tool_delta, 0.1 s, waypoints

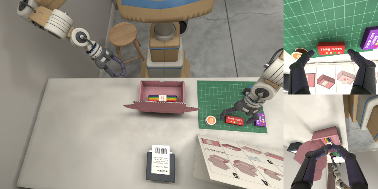R -181 603 332, 51 83 -23, 43 -1 90, 0, tips 0 -4 146, 0 7 147. L 331 739 122, -7 95 -29, 97 0 -23, 93, tips 0 55 146, 0 -55 147. Base. Camera 1573, -14 93 34, 99 15 0

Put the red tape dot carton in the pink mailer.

R500500500499500500500t500511494i500481491 L503500512500499499501t500500500i500499500 B500500500
